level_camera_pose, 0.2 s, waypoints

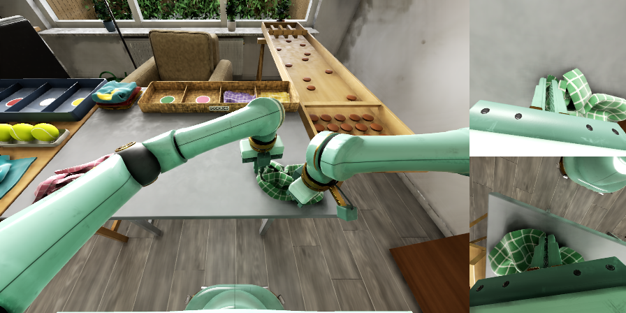R 186 424 182, 5 100 3, -83 6 -56, 4. L 78 422 284, 6 100 1, 99 -6 11, 9. Base. Head 0 52. Camera 1207, 0 78 62, 100 0 0
R547606295505600503417506444004 L520605321506600501599494511009 B500500500 E500500

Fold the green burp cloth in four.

R547607296505600503417506444006 L520606321506600501599494511005
